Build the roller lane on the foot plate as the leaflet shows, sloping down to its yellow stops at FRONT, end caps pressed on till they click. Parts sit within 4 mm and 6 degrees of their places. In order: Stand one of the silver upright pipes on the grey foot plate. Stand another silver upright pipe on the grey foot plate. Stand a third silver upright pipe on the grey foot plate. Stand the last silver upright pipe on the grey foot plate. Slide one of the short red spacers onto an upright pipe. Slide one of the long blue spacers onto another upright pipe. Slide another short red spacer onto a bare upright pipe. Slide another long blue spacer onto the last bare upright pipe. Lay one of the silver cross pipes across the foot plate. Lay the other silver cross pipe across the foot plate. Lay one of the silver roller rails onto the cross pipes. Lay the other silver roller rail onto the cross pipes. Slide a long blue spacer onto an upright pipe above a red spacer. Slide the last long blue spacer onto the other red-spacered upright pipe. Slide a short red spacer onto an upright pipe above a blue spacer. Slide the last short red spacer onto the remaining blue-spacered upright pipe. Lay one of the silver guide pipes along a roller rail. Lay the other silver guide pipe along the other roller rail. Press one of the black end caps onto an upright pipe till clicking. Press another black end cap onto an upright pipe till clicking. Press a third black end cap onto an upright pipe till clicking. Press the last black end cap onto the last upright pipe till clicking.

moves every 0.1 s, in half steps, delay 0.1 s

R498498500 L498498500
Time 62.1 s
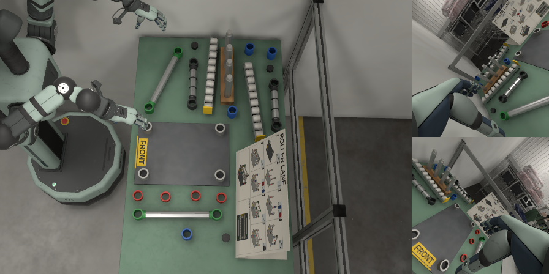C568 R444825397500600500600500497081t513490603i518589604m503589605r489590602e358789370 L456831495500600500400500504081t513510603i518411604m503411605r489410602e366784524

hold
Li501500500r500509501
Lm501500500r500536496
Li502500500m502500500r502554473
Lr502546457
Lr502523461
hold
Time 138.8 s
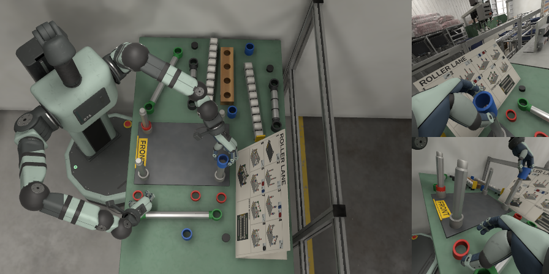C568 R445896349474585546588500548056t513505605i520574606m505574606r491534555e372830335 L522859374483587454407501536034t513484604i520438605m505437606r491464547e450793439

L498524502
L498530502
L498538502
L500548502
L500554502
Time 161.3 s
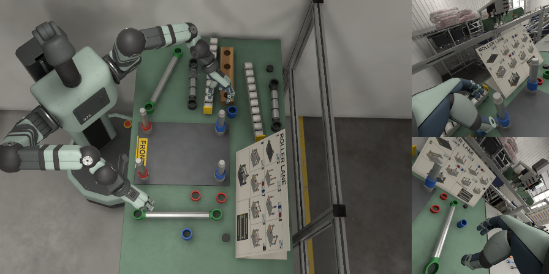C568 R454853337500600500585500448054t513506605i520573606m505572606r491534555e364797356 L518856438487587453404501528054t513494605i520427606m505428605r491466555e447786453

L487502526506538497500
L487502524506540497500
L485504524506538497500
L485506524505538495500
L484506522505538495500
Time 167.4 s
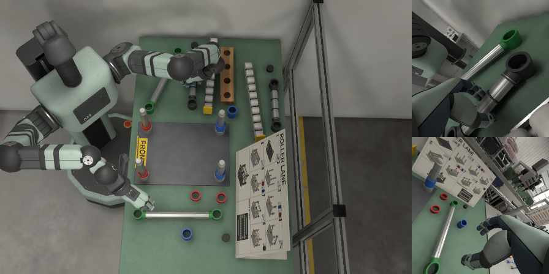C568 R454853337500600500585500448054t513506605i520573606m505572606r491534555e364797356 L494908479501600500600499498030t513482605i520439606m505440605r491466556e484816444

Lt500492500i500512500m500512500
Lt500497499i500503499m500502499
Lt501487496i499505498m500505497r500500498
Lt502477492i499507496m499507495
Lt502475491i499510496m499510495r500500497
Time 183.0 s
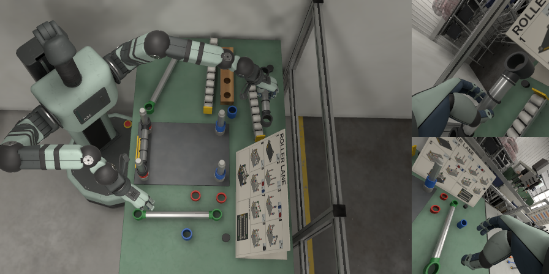C568 R454853337500600500585500448054t513506605i520573606m505572606r491534555e364797356 L559853433501600500400501502022t513478604i520444605m505444605r491465547e463793451

L421488431
L421496431
L421500431e441498463
L419500431e441502465
L422502433e444504470
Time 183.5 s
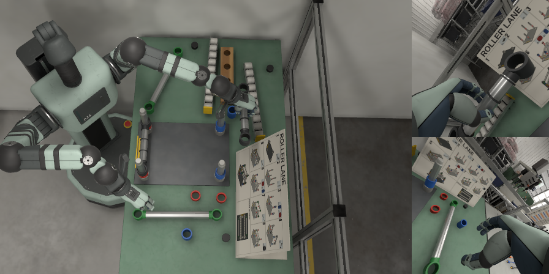C568 R454853337500600500585500448054t513506605i520573606m505572606r491534555e364797356 L538852413501600500400501502022t513478604i520444605m505444605r491465547e445791441

L426506436e455502481
L437510447e471498493
L451512461e486496502
L469512477e496498504
L483512490e504500502
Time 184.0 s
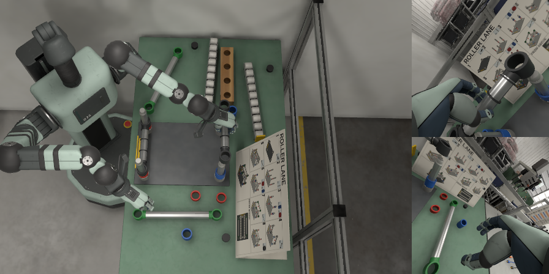C568 R454853337500600500585500448054t513506605i520573606m505572606r491534555e364797356 L523855400500600500400500502022t513478604i520444605m505444605r491465547e437790440

L492506497
hold
L498498502
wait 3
L500498504
L500500504
hold
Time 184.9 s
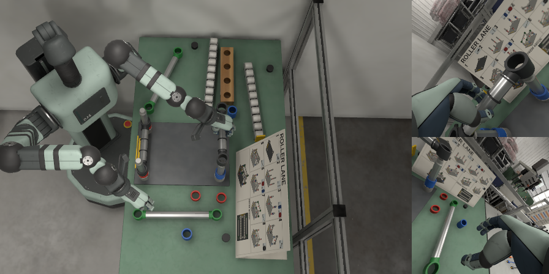C568 R454853337500600500585500448054t513506605i520573606m505572606r491534555e364797356 L522856400500600500400500502022t513478604i520444605m505444605r491465547e437790440

L498498502
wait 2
L498498500502502500500t501477492m500511496r500499500
L500500500
L500502500502502500500e512502501
L500504500502502500500e514500502
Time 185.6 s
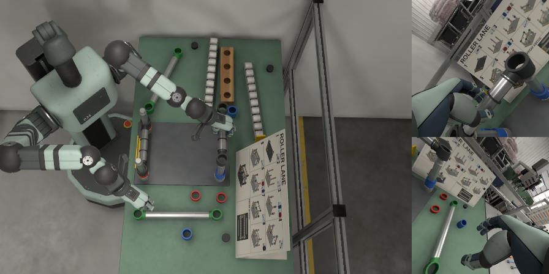C568 R454853337500600500585500448054t513506605i520573606m505572606r491534555e364797356 L522856399500600501400500503022t512478604i520444605m505444605r491464547e438790440

L498508500502500500500e514502500
L496514500e514502500
L498518502e514502500
L498520502e514504498
L498522502
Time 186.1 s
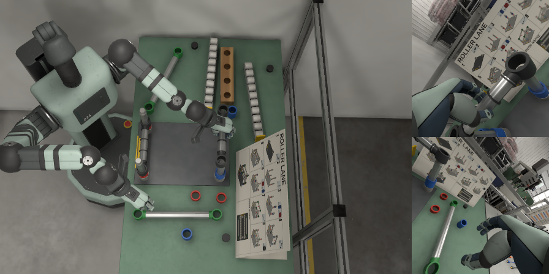C568 R454853337500600500585500448054t513506605i520573606m505572606r491534555e364797356 L522860399500600503400500503022t512478604i520444605m505444606r491464547e441790441

L498524500
L498530502
L496540502
L496552504e527510493
L498556502e536512494
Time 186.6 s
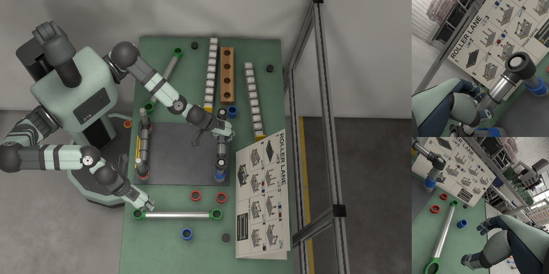C568 R454853337500600500585500448054t513506605i520573606m505572606r491534555e364797356 L522870399500600503400500503022t512478604i520444605m505444606r491464547e444792439

L498554504
L498546502
L498536502
L498528502
L498518502
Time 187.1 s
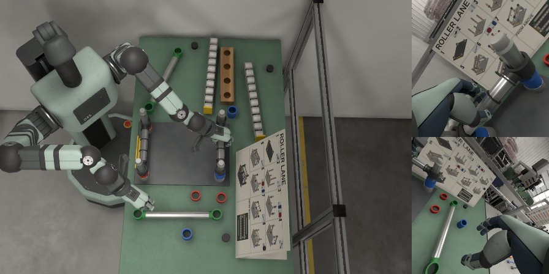C568 R454853337500600500585500448054t513506605i520573606m505572606r491534555e364797356 L522883399500600503400500503022t512478604i520444605m505444606r491464547e449795436

L500510502
hold
hold
hold
hold
Lt502483495i499510498m500509497
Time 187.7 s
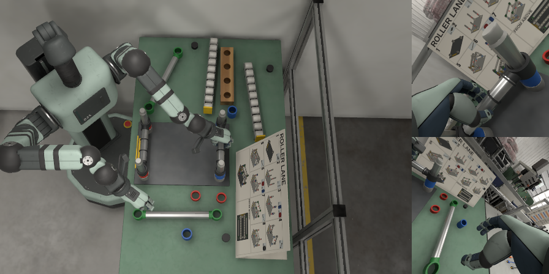C568 R454853337500600500585500448054t513506605i520573606m505572606r491534555e364797356 L522885399500600503400500503022t512478604i520444605m505444606r491464547e450796436

L498496500t501494499i500503499m500503499
L498494500t500501500i500499500m500499500
L498492500
L498486502t499500500i500499500m500499500
L500476504t500501500i500499500m500499500
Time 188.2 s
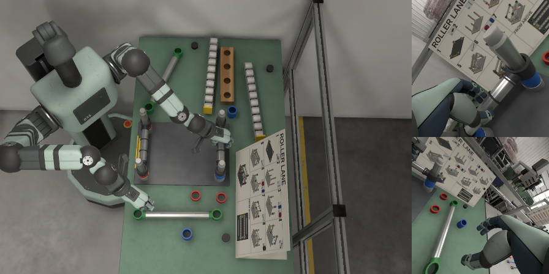C568 R454853337500600500585500448054t513506605i520573606m505572606r491534555e364797356 L522884399500600503400500503024t512480605i520443606m505443606r491464547e449795436

L503452508t500503500i500497500m500497500r500501502
L508428515500498500500t500506500i500494500m500494500r500501504
L518412534t501508500i500491500m500491500r500501504
L528412553498496500500t501510500i500489500m500489500r500501505
L540426568498496500500t501511500i500489500m500489500r500501504
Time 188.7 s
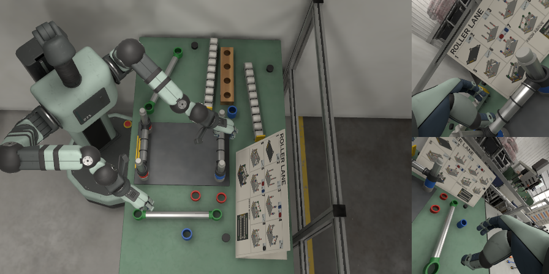C568 R454853337500600500585500448054t513506605i520573606m505572606r491534555e364797356 L526865406501600502400501501041t513488605i520434606m505434606r492465551e446789445

L549444577500496500500i500492500m500491500r500501504
L554464584500496500500
L557478588498496500500
L555490592500496500500
L554500594500496500500
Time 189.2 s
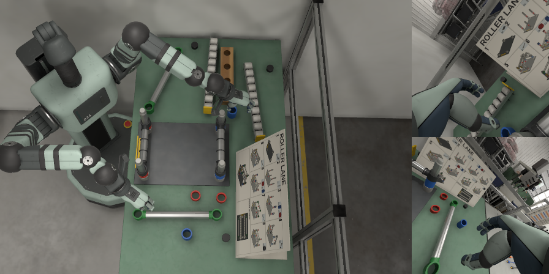C568 R454853337500600500585500448054t513506605i520573606m505572606r491534555e364797356 L541856428500600501400500498057t513496605i520426606m505425606r492466555e452786457

L555514590498496500500
L554528584498496500500
L549550575500496500500
L542570565500496498500
L530586553500496498500
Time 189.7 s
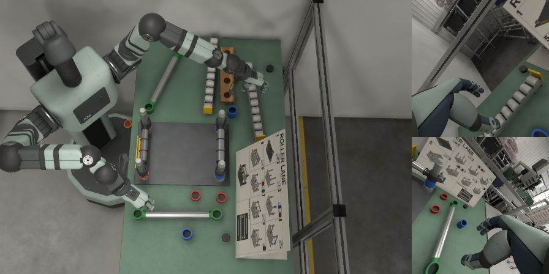C568 R454853337500600500585500448054t513506605i520573606m505572606r491534555e364797356 L555867450500600500400500494058t513496605i520426606m505425606r492466555e465790466

L519594538500496500500
L511592525500496500500
L506584513500496498500
L501560506
L496536502
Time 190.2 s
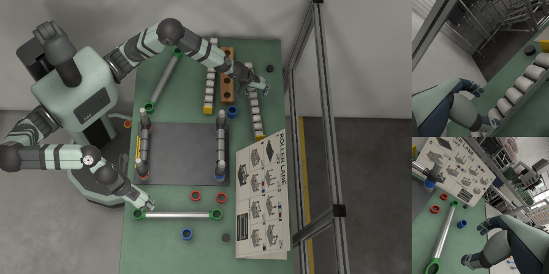C568 R454853337500600500585500448054t513506605i520573606m505572606r491534555e364797356 L559890456500600500400500491058t513496605i520426606m505425606r492466555e477799466

L494516503
hold
hold
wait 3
L498496498
L496496496
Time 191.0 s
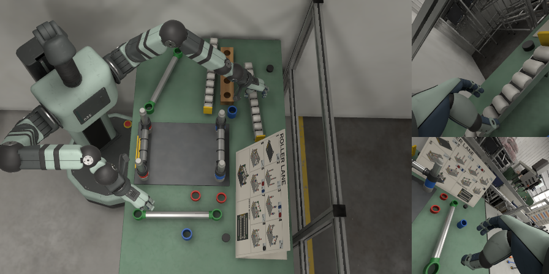C568 R454853337500600500585500448054t513506605i520573606m505572606r491534555e364797356 L558892457500600500400500491058t513496605i520426606m505425606r492466555e478799466

hold
hold
hold
L498504502
L500512502
L500524502
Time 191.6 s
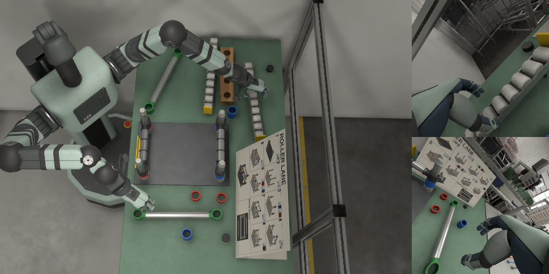C568 R454853337500600500585500448054t513506605i520573606m505572606r491534555e364797356 L558893456500600500400500491058t513496605i520426606m505425606r492466555e479800466

L500534504
L500538504498500500500
L500538502
L498528500
L496516500
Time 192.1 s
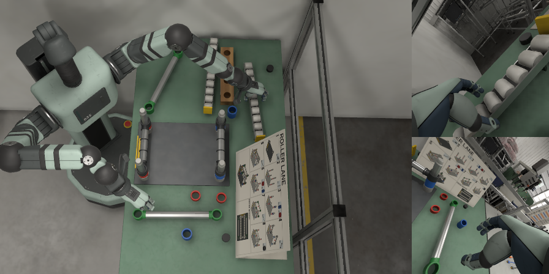C568 R454853337500600500585500448054t513506605i520573606m505572606r491534555e364797356 L559902457500600499400500491058t513496605i520426606m505425606r492466555e484805465

hold
L496500500
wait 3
Lt500499500m500502500
Lt500495500i500503500m500505500
Lt500492500i500507500m500508500
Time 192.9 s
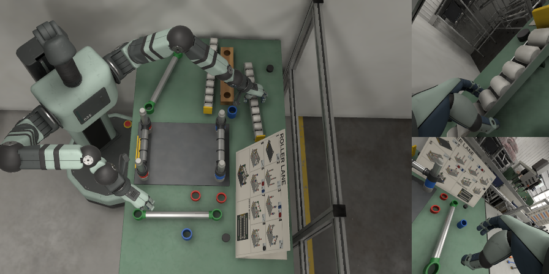C568 R454853337500600500585500448054t513506605i520573606m505572606r491534555e364797356 L559904457500600499400500491057t513495605i520426606m505426606r492466555e484805465

Lt500489500i500510500m500510500
Lt500489500i500511500m500511500
Lt500490500i500511500m500512500
Lt500502500i500511500m500512500
Lt500500499i500504499m500502499
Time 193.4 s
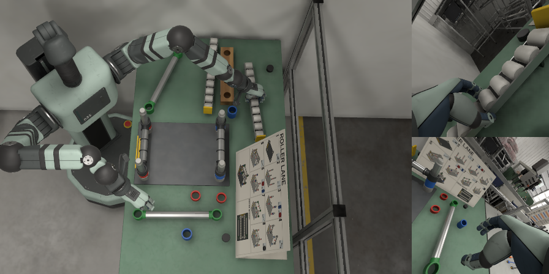C568 R454853337500600500585500448054t513506605i520573606m505572606r491534555e364797356 L559904457500600499400500491033t513484605i520439606m505439606r492466555e484805465

Lt500489497i499504498m500504497r500500499
Lt502475494i499505498m500505496r500500497
L498496500t502470492i498510497m499510496
L498488500t502474493
L498478500t502474493i498514497m499514496r500500498
